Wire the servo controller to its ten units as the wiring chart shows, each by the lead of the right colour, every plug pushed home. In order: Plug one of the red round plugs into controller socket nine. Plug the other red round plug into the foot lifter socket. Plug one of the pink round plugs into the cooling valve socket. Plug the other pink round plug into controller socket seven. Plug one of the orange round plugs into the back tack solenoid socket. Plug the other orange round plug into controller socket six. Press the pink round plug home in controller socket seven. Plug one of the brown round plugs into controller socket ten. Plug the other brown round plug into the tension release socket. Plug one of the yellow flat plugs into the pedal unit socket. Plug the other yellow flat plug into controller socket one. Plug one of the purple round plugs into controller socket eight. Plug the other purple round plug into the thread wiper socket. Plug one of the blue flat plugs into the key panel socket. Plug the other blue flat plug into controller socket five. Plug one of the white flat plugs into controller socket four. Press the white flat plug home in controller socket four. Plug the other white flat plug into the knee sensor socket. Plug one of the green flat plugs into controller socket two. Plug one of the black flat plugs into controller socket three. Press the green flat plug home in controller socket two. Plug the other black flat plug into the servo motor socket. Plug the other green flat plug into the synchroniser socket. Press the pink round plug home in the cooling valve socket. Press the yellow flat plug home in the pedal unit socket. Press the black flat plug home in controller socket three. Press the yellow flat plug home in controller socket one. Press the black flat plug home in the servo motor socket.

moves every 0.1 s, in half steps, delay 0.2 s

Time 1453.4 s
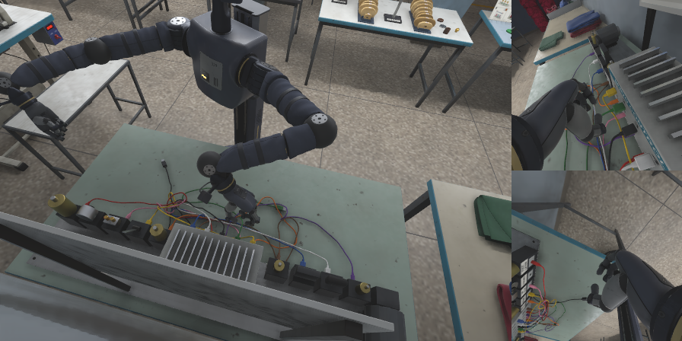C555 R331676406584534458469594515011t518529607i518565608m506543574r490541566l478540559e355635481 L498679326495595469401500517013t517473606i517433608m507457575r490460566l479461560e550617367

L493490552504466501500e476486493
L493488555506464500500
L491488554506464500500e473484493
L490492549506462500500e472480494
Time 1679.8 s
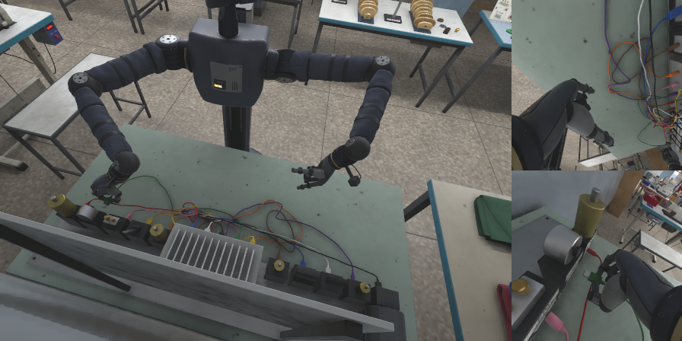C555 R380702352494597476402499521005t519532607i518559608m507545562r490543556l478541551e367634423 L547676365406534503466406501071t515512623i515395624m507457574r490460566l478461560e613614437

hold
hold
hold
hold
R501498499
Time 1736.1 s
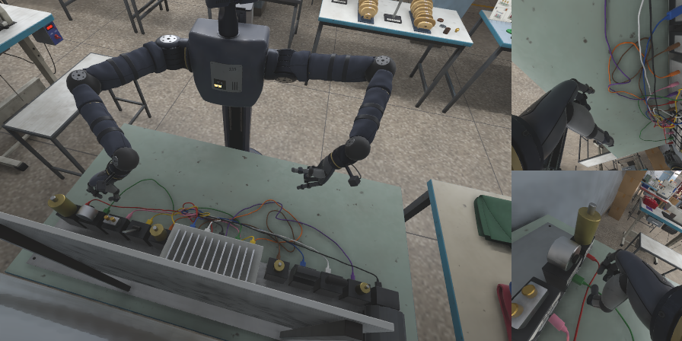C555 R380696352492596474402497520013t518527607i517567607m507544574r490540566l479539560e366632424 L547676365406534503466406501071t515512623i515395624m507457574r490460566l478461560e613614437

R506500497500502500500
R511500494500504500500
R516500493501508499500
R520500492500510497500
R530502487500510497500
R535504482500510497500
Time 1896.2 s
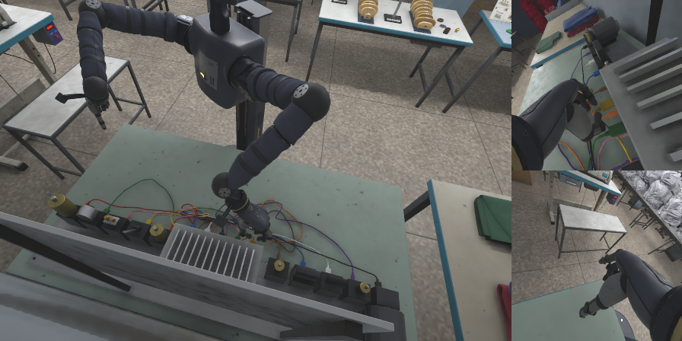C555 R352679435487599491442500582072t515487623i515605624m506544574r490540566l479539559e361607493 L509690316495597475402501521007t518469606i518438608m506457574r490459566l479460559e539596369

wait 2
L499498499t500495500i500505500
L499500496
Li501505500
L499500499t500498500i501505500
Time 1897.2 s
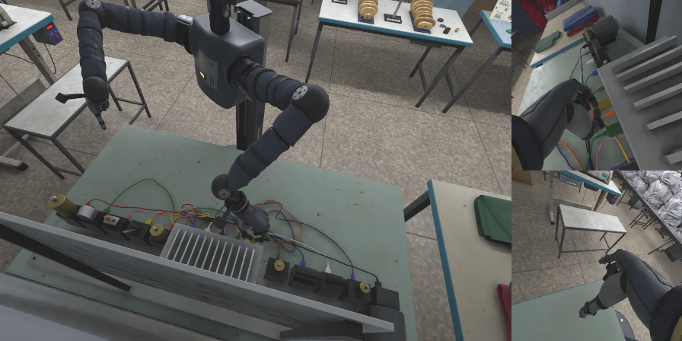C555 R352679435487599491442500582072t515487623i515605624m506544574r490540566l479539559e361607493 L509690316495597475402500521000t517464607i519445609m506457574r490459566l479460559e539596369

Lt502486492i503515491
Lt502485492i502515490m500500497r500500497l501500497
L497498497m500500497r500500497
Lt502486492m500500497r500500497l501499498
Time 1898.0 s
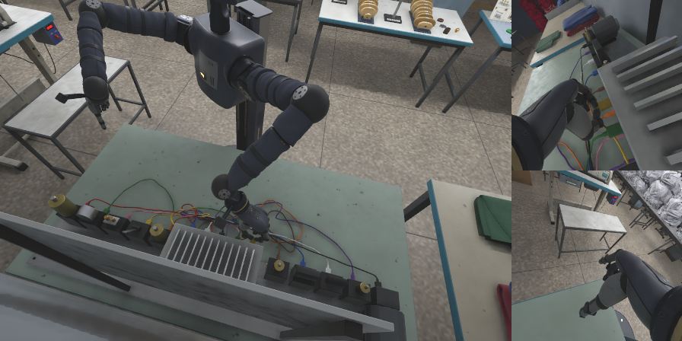C555 R352679435487599491442500582072t515487623i515605624m506544574r490540566l479539559e361607493 L509690316495597475402500521000t517462605i519447608m506457567r490460560l479460554e539596369

L497500486
L496500484500504500500
Lm500499498r500499499l500499499
L494498483499504501500
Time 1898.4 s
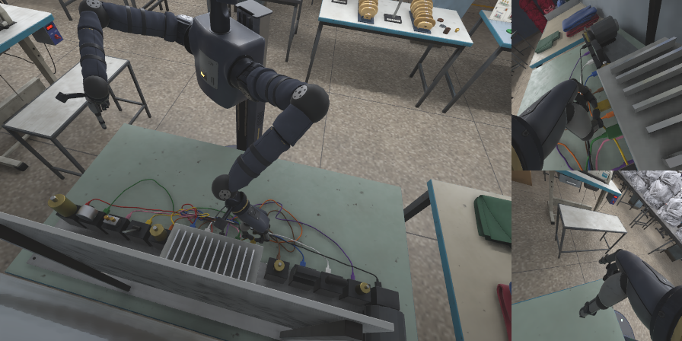C555 R352678436487599490442500582072t515487623i515605624m506544574r490540566l479539559e361607493 L509690315495597475403501522000t517462605i519447608m506457564r490459557l479459552e539597369

hold
L493498482r499499499l500500499
L494498480500502500500
L493498479
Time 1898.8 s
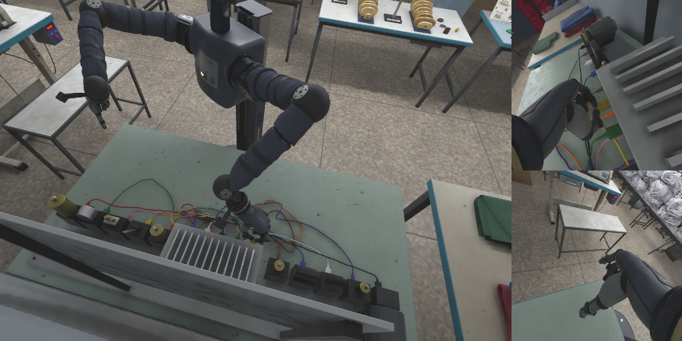C555 R352678436487599490442500582072t515487623i515605624m506544574r490540566l479539559e361607493 L509690315494597475403500524000t516462605i519447608m506456563r490457556l478458551e539597369

hold
L494498480
hold
hold
L493498479
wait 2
L493498482
hold
L493498479
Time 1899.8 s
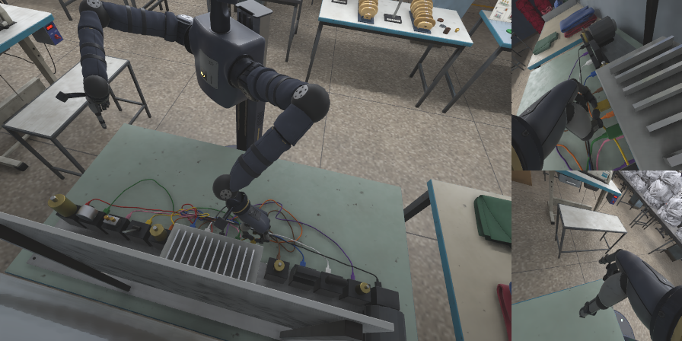C555 R352678436487599490442500582072t515487623i515605624m506544574r490540566l479539559e361607493 L509690315494597475403500524000t516462605i519447608m506456563r490457556l478458551e539597369

hold
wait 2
L494498483
L494498489
L497498494
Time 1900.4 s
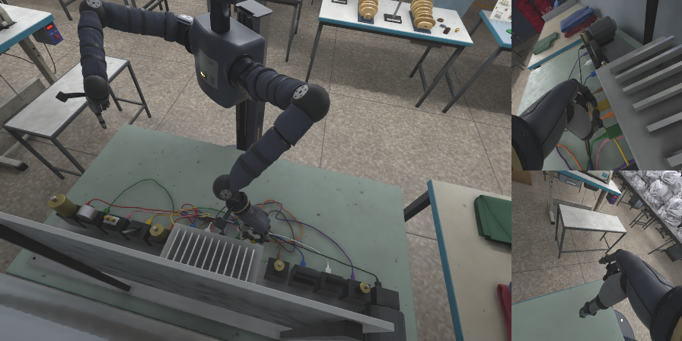C555 R352678436487599490442500582072t515487623i515605624m506544574r490540566l479539559e361607493 L509690315494597475403500524000t516462605i519447608m506456563r490457556l478458551e539597369

L497498500
L499498504
L500498508
L500498511
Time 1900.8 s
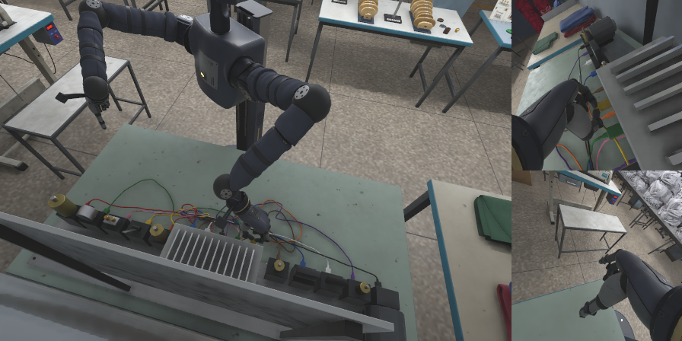C555 R352679435487599491442500582072t515487623i515605624m506544574r490540566l479539559e361607493 L509690315494597475403500524000t517462605i519447608m506456563r490457556l478458551e540596370

hold
hold
L501500507
hold
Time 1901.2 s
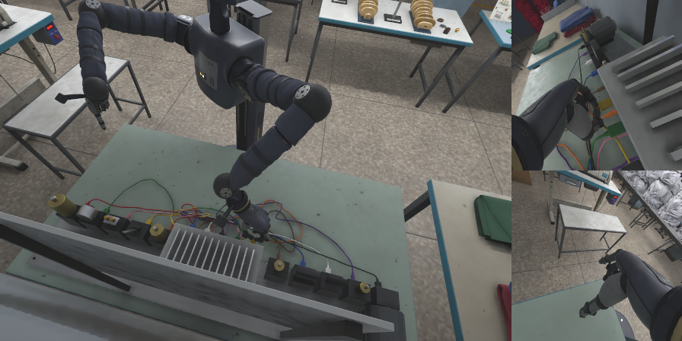C555 R352679435487599491442500582072t515487623i515605624m506544574r490540566l479539559e361607493 L509690316494597475403500524000t518462605i519447608m506456563r490457556l478458551e540596370

L503500506
hold
L500500506
hold
hold
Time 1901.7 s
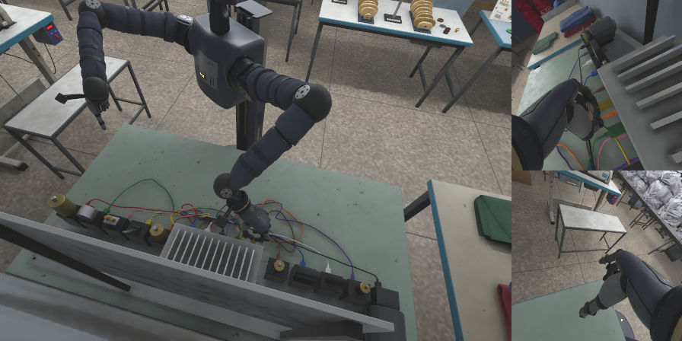C555 R352679435487599491442500582072t515487623i515605624m506544574r490540566l479539559e361607493 L509690316494597475403500524000t518462605i519447608m506456563r490457556l478458551e540596370

L500498503
hold
hold
hold
L500498500
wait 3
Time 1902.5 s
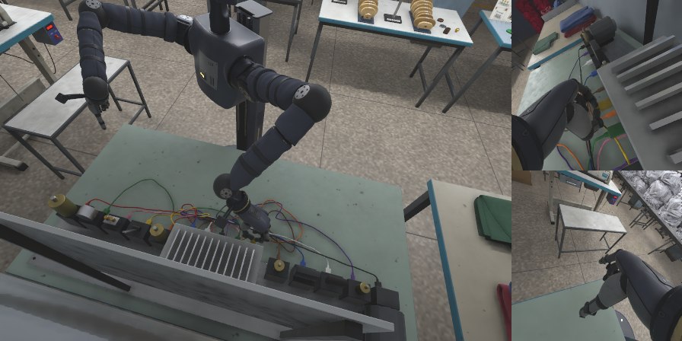C555 R352679435487599491442500582072t515487623i515605624m506544574r490540566l479539559e361607493 L509690315494597475403500524000t517462605i519447608m506456563r490457556l478458551e540596370

L500500503i503515490m500499500
Lt502488493i503512492m500500501r500500501l500500501
L500500506t501496498i501503497m500501505r500501502
Lt500504502i499493500m500501509r500502506l501502505
L500500506t500506501i499491500m500501506r500502509l501502507
Lt499507501i498491500l501502506
Lt499506500i499496500m500500502l500501504
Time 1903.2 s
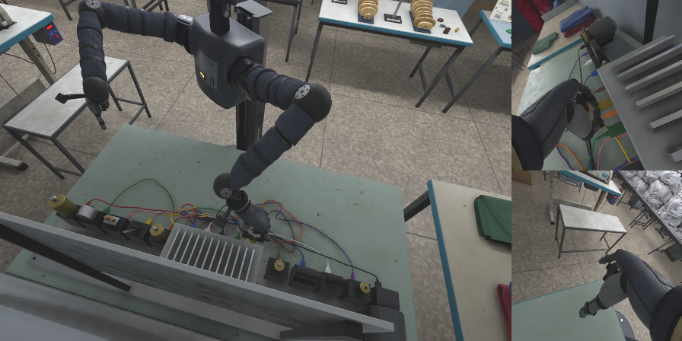C555 R352679435487599491442500582072t515487623i515605624m506544574r490540566l479539559e361607493 L509690316494597475403500524000t518464606i519443607m507456570r490459560l478460554e540596370

Lt500502500i500499500
Lm500500502l500500501
Lt500499500i500501500m500500502
hold
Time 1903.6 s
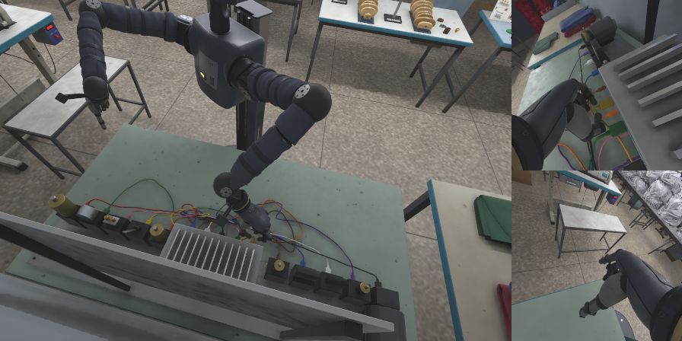C555 R352679435487599491442500582072t515487623i515605624m506544574r490540566l479539559e361607493 L509690316494597475403500524008t518469606i518437608m507457573r490460566l478461560e540596370

L501496501
L500492503
L501488504
L503484506
L501478507
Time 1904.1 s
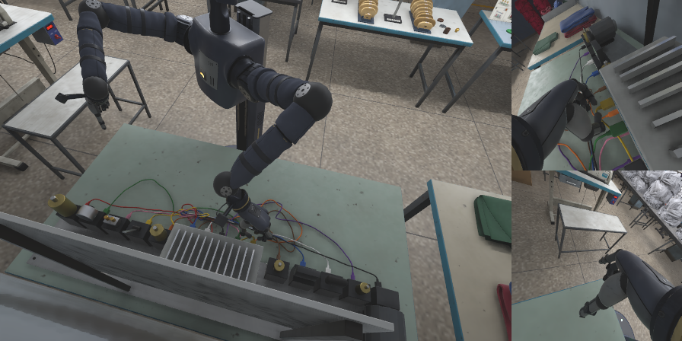C555 R352679435487599491442500582072t515487623i515605624m506544574r490540566l479539559e361607493 L510689317494597475403500524007t517469606i518437608m507457574r490460566l478461560e541595371

L503474509
L504474516
L506474523
L507476527
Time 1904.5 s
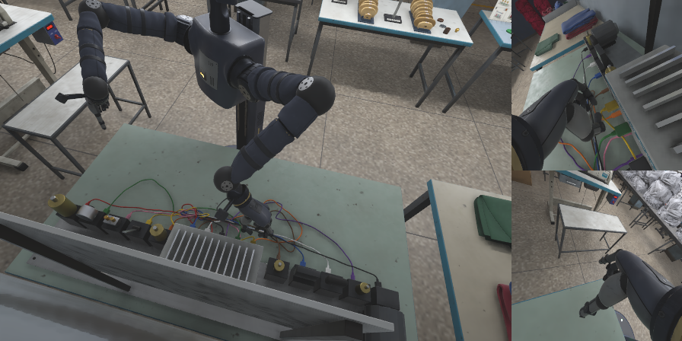C555 R352679435487599491442500582072t515487623i515605624m506544574r490540566l479539559e361607493 L510684319494597475403500524007t517469606i518437608m507457574r490460566l478461560e543592373

L505484528
L504492521
L501496510
hold
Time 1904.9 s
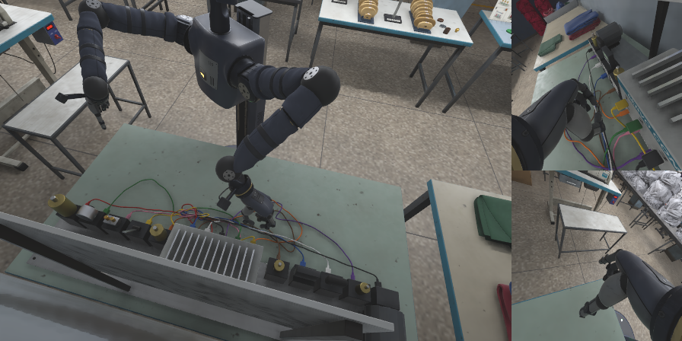C555 R352679435487599491442500582072t515487623i515605624m506544574r490540566l479539559e361607493 L511680324494597475403500524007t517469606i518437608m507457574r490460566l478461560e545589377

hold
L513500499
L527498496
L542496492
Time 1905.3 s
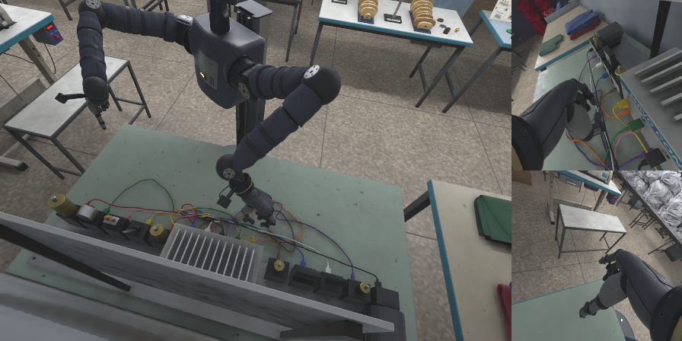C555 R352679435487599491442500582072t515487623i515605624m506544574r490540566l479539559e361607493 L512680324494597475403500524007t517469606i518437608m507457574r490460566l478461560e545588378

L555494490
L567494488
L576492486
L582492486
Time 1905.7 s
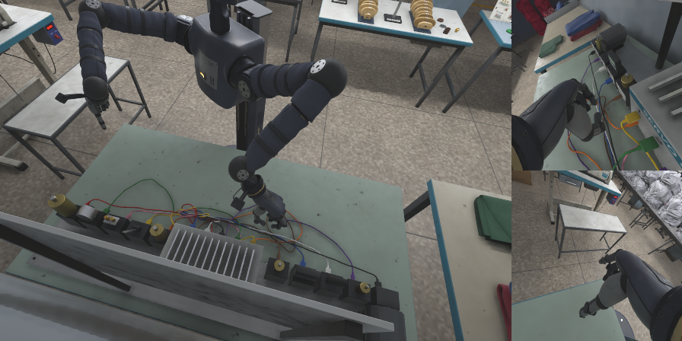C555 R352679435487599491442500582072t515487623i515605624m506544574r490540566l479539559e361607493 L523679322494597475403500524007t517469606i518437608m507457574r490460566l478461560e551586383

L584492488
L584494485499500499500
L584498482
L584502482
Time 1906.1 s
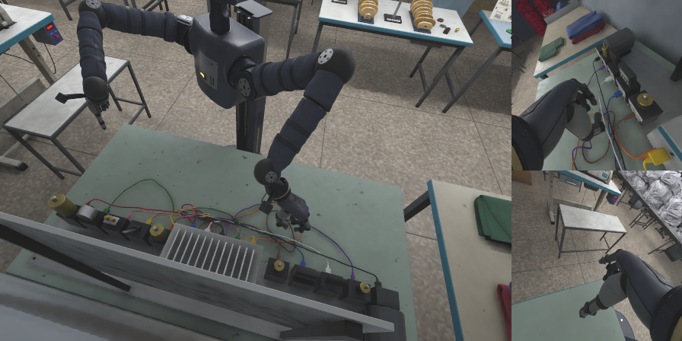C555 R352679435487599491442500582072t515487623i515605624m506544574r490540566l479539559e361607493 L541678319494597475403500525007t517469606i518437608m507457574r490460566l478461560e555583390

L582502481
L581504479
L581508479
L581510479
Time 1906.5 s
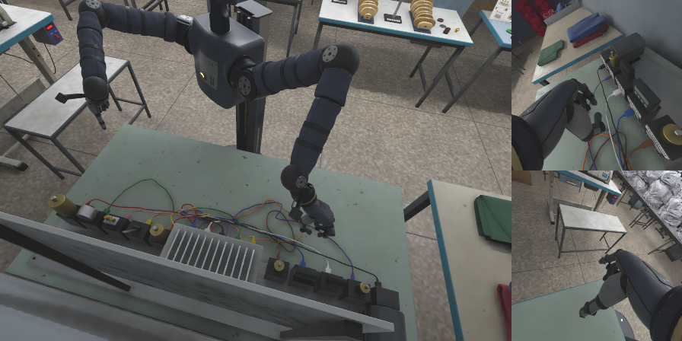C555 R352679435487599491442500582072t515487623i515605624m506544574r490540566l479539559e361607493 L559678315494597475403500525007t517469606i518437608m507457574r490460566l478461560e558583393

L582512478
L584512476
L582512478
L579514478
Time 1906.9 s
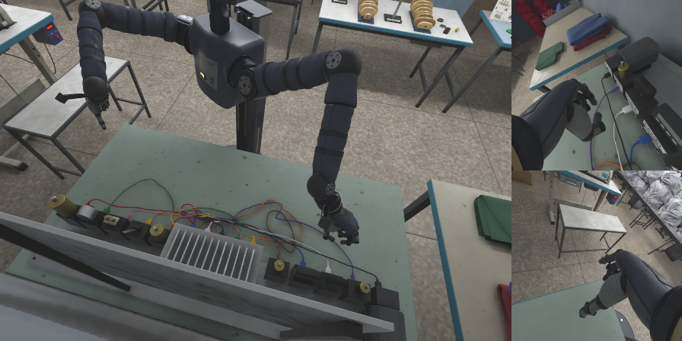C555 R352679435487599491442500582072t515487623i515605624m506544574r490540566l479539559e361607493 L577681310494597475403500525007t517469606i518437608m507457574r490460566l478461560e562587393

L576518478
L576520478
L576520478
L575524476
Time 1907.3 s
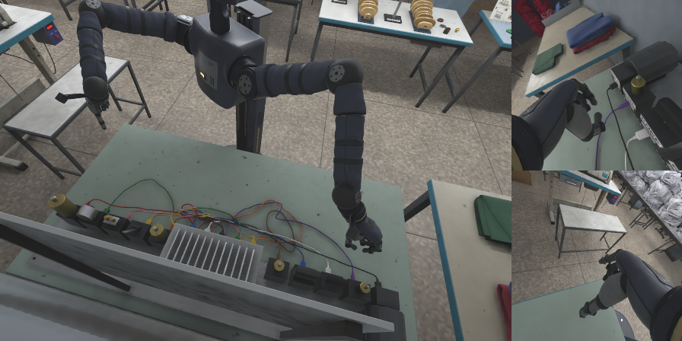C555 R352679435487599491442500582072t515487623i515605624m506544574r490540566l479539559e361607493 L594685305494597475403500525007t517469606i518437608m507457574r490460566l478461560e565594390

L571528475
L561526476
L550522482
L537516486
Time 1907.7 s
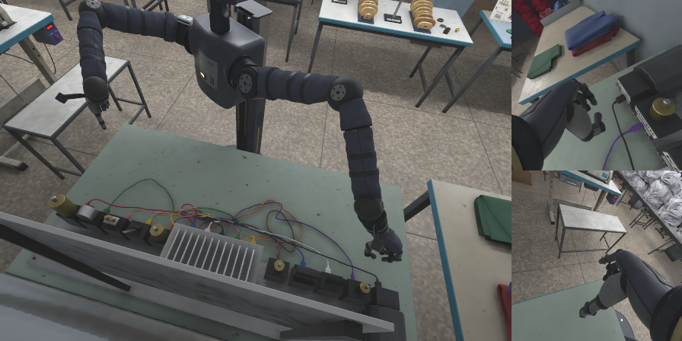C555 R352679435487599491442500582072t515487623i515605624m506544574r490540566l479539559e361607493 L609690300494597475403500525007t517469606i518437608m507457574r490460566l478461560e567605386

L526510492
L513504496
hold
hold
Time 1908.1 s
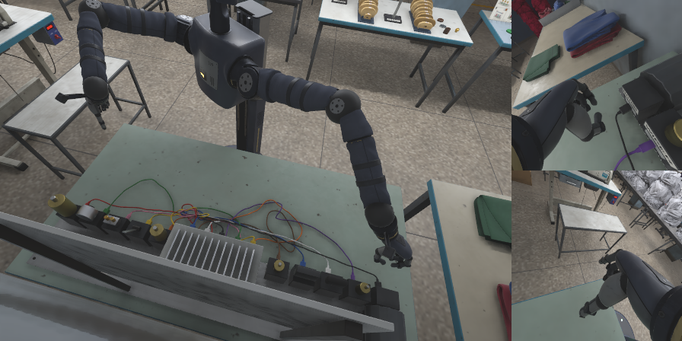C555 R352679435487599491442500582072t515487623i515605624m506544574r490540566l479539559e361607493 L614693298494597475403500525007t517469606i518437608m507457574r490460566l478461560e568611384

hold
L500502500t500499499i500501499
L500504497t501496498i501504498m500500499r500500498l501500498
L497508494500498500500t500499500i500501500m500500501r501500500l501500500
L496508493i500499501r500500501
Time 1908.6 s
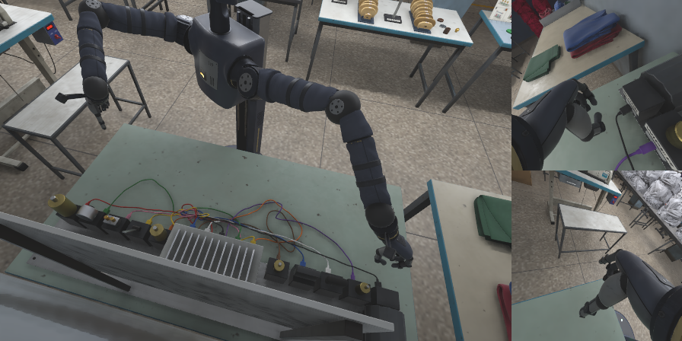C555 R352679435487599491442500582072t515487623i515605624m506544574r490540566l479539559e361607493 L614693298494597475403500525006t517468606i518438607m507457574r490460566l478461560e568611384

L496508493500498500500l500500501
L497506491500498500500
L496508493500498500500
L496508493500498500500
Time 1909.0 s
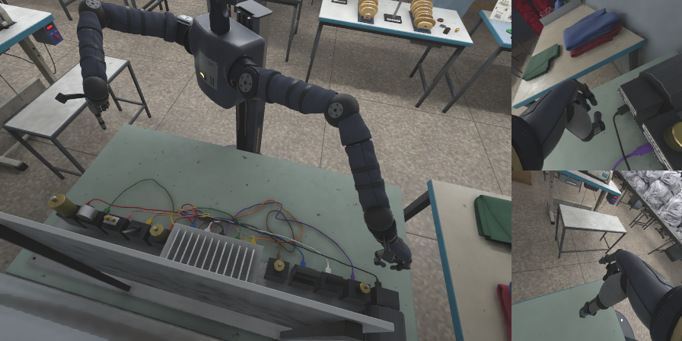C555 R352679435487599491442500582072t515487623i515605624m506544574r490540566l479539559e361607493 L614695296494597475403500523005t517468606i518438608m507457574r490460566l479461560e567613382

L496508493500496500500
L496508493
L496510493500498500500
L497508494500498500500
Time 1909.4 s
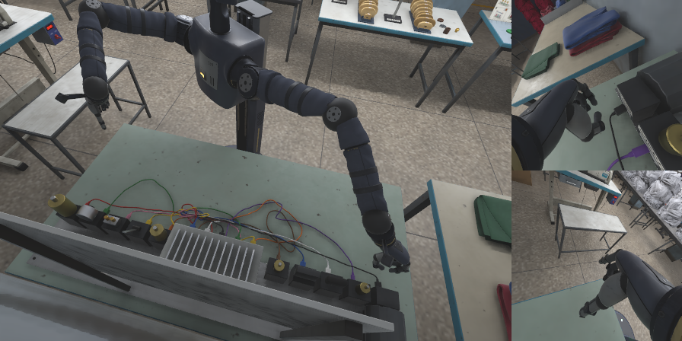C555 R352679435487599491442500582072t515487623i515605624m506544574r490540566l479539559e361607493 L613697295495597475402500521006t517468606i518438608m507457574r490460566l479461560e566616381

L497508494
L497510494500498500500
L497510494500496500500
L497508491
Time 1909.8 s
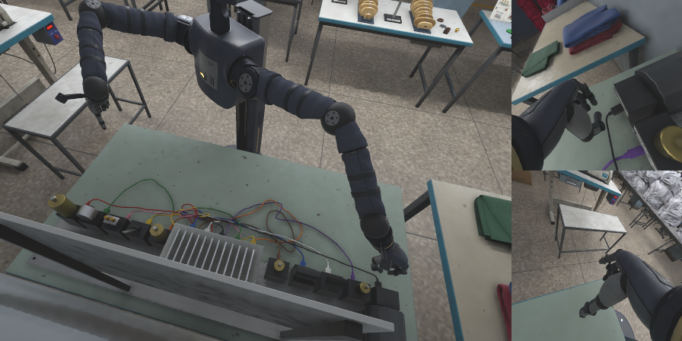C555 R352679435487599491442500582072t515487623i515605624m506544574r490540566l479539559e361607493 L612699293495597475402500520006t517468606i518438608m507457574r490460566l479461560e566618379

L497508491
L496508493500498500500
L497508494
L496510496500498500500
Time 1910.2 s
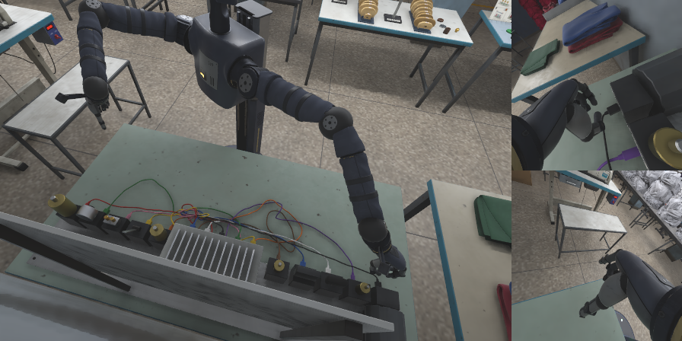C555 R352679435487599491442500582072t515487623i515605624m506544574r490540566l479539559e361607493 L612701291495597475402500518006t517468606i518438608m507457574r490460566l479461560e565621378

L497510497
L497508497
L497510497
L497510497500498500500
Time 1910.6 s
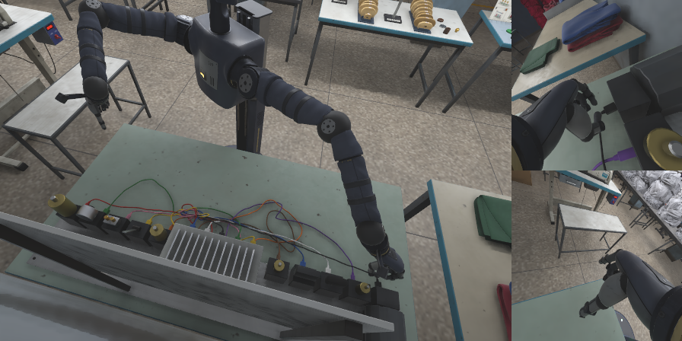C555 R352679435487599491442500582072t515487623i515605624m506544574r490540566l479539559e361607493 L611703291496597475401500517006t517468606i518438608m507457574r490460566l479461560e564624377

L499510499
L500510497
L501510499
L500512500
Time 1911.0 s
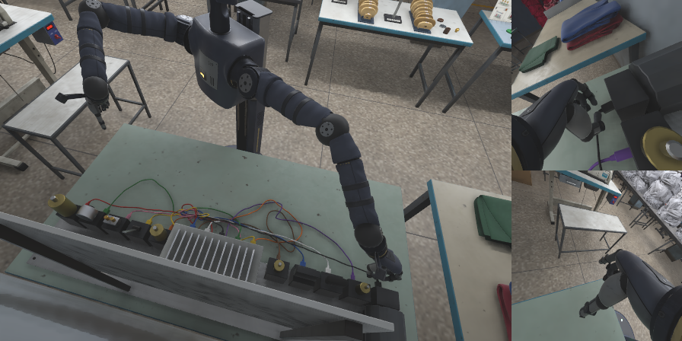C555 R352679435487599491442500582072t515487623i515605624m506544574r490540566l479539559e361607493 L611705290496597475401500516006t517468606i518438608m507457574r490460566l479461560e563626376

L500510500
L499508499
L500506500
hold
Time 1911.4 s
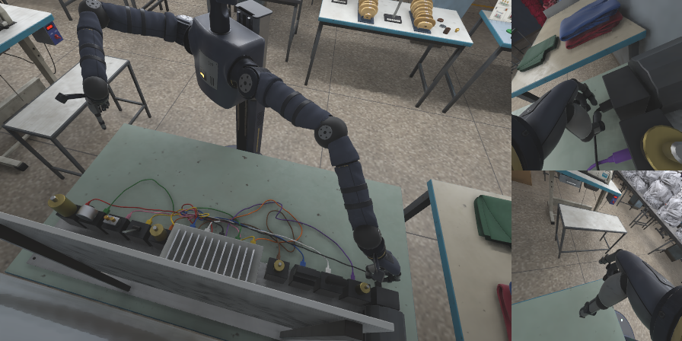C555 R352679435487599491442500582072t515487623i515605624m506544574r490540566l479539559e361607493 L611707290496597475401500516006t517468606i518438608m507457574r490460566l479461560e563628375

L500500500
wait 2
Lt500495500i500505500
L500500500
Lt500499500i500505500
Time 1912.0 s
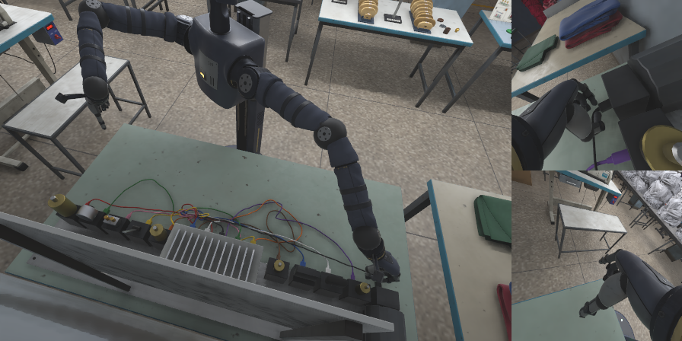C555 R352679435487599491442500582072t515487623i515605624m506544574r490540566l479539559e361607493 L611708290496597475401500516005t517468606i518438608m507457574r490460566l479461560e563628375

Lt500502500i500505500
L503500500i500505500
Li501505500
Li501505499
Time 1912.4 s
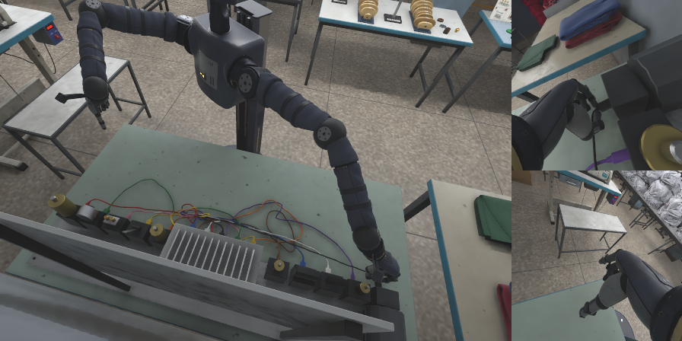C555 R352679435487599491442500582072t515487623i515605624m506544574r490540566l479539559e361607493 L611708289496597475401500516001t517467607i519445608m507457574r490460566l479461560e563628375

Li501505499
Lt500498499i500501499
L499500499t501493497i501505496m500500498r500500498l500499498
Lt501489495i502509494m500500497r500500497l500500497
Lt501489495i502510494m500500497l501500497
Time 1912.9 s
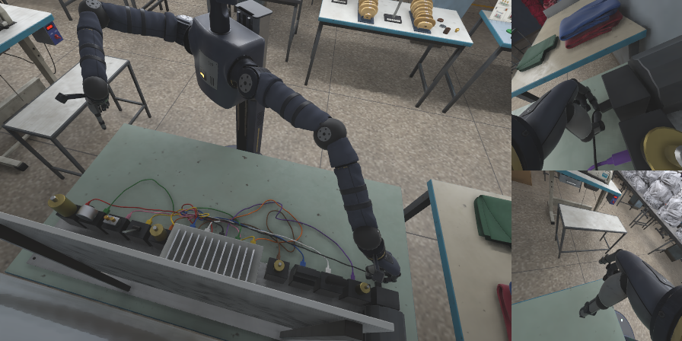C555 R352679435487599491442500582072t515487623i515605624m506544574r490540566l479539559e361607493 L611708290496597475401500516000t517467606i519448608m507457574r490460566l479461560e562629375

L501498499m500500497r500500497l501500497
Lt502488494i503511493m500500497r500500497
Lt502486493i503513491m500500497l500500498
Lt502485492i503514490m500500497r500499497l500500498
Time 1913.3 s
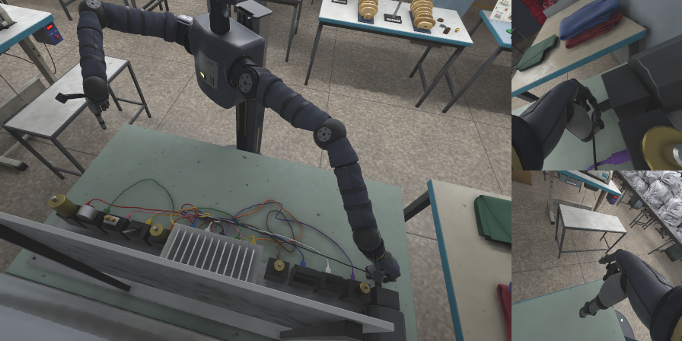C555 R352679435487599491442500582072t515487623i515605624m506544574r490540566l479539559e361607493 L611708289496597475401500516000t517465606i519449608m507457570r490460562l479461556e562629375

Lt502484492m500500497l500500498
Li503514490m500500497r500499497l500499498
Lm500500497r500499497l500499498
L500498497500502500500
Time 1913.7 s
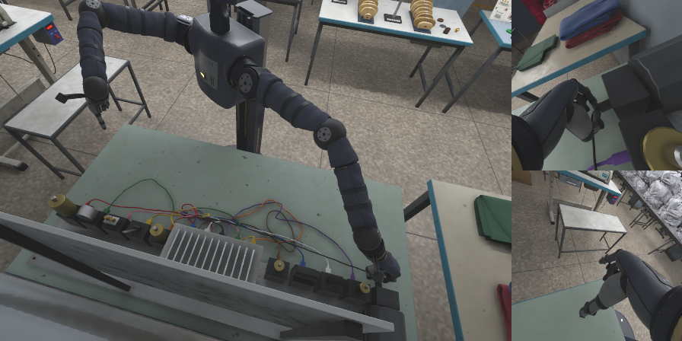C555 R352679435487599491442500582072t515487623i515605624m506544574r490540566l479539559e361607493 L611708289496597475401500516000t517464606i519449607m507457566r490459559l479460553e562629375

L500498492500504500500m500499498r500499498l500499499
L499500487500506500500
L497500486499506501500
L499500487499506501500
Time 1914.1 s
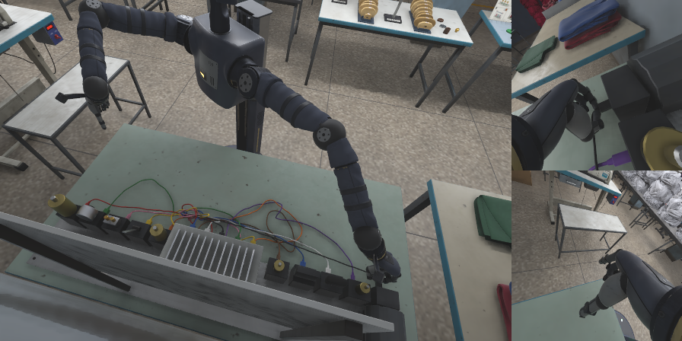C555 R352679435487599490442500582072t515487623i515605624m506544574r490540566l479539559e361607493 L611708289496597475402500518000t517464606i519449608m507456563r490458556l478459551e562630375

L497500486500506500500
L497500486500506500500
L496498484499508501500
L496500484
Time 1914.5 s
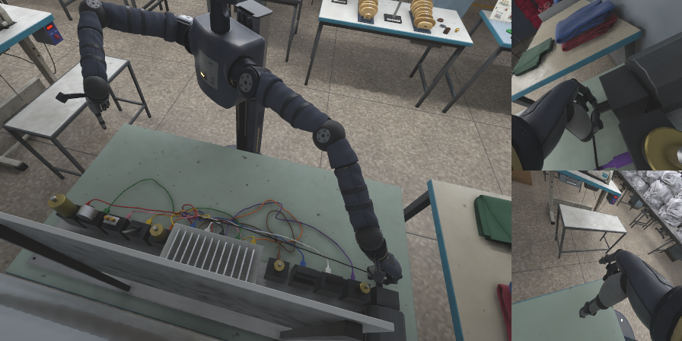C555 R352678435487599490442500582072t515487623i515605624m506544574r490540566l479539559e361607493 L612708288495597475402500522000t515464606i519449608m507456563r490458556l478459551e562630375

L494500483
R499502496 L494498483499502499500
R499502496
L494500483499502501500
